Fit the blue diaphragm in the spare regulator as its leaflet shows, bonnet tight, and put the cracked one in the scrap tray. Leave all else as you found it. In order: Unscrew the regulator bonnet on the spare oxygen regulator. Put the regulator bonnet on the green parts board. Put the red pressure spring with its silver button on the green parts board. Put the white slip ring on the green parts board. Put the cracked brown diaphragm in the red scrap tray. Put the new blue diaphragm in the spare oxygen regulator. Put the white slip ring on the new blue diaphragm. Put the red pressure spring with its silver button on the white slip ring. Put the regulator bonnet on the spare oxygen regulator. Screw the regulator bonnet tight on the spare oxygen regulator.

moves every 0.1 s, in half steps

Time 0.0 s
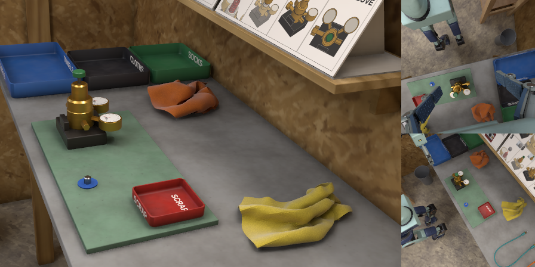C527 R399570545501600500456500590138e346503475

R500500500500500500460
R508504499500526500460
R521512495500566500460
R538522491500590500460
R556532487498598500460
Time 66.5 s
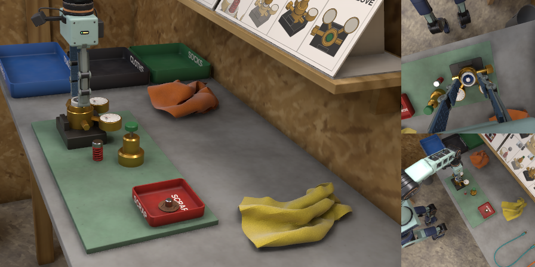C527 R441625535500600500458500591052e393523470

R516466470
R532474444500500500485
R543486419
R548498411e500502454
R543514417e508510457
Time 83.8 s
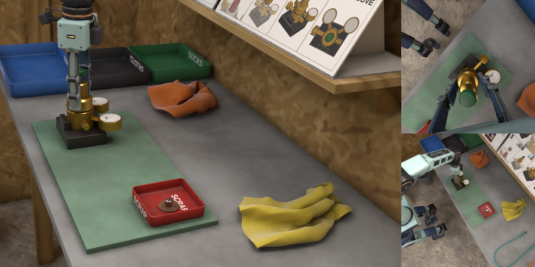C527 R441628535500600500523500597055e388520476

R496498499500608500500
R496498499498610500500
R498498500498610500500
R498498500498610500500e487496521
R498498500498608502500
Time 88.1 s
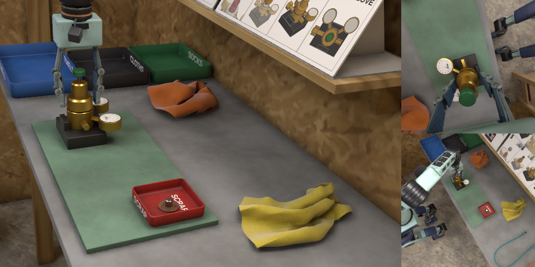C527 R441628535500600500412500452066e400530462

R500500500500394500500
R500502500500392500500
R500502500500392500500e525534479
R500500500502392500500
R500500500502392500500
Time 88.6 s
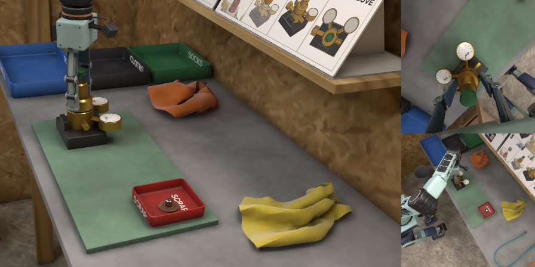C527 R441628535500600500495500400066e407539456

R500500500500390500500e524536485
R500502500500390500500
R500502500500390500500
R500500500500390500500e518536488
R500500500500408500500
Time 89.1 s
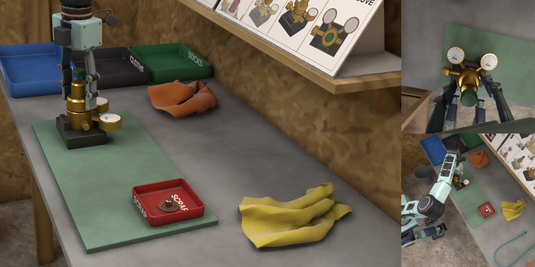C527 R441628535500600500583500444066e413549452

R502500500500452500500
R500500500500486500500
hold
R500502500500500500477
hold
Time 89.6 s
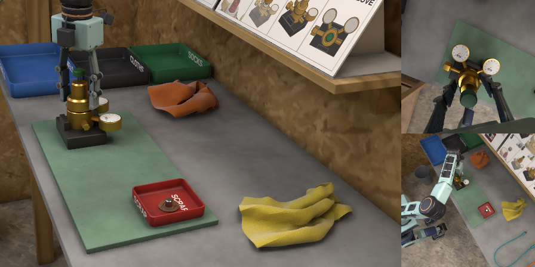C527 R441629535500600500590500456063e414550452

hold
hold
hold
hold
hold
hold
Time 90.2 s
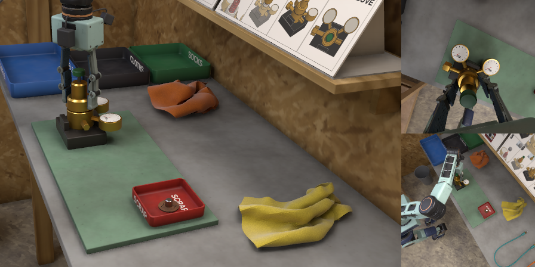C527 R441629535501600500590499456056e414550452

R498500500500524500500
R498500500500550500500
R498500502500576500500e489480505
R498500502500598500500
R498500502500608500500
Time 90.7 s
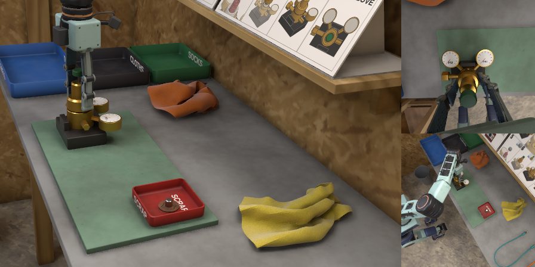C527 R441629535500600500553500415056e411546453

R498500502500610500500e480466514
R498500502500610500500
R496500501500610500500
R496500501500610502500e479468519
R496500501500608502500
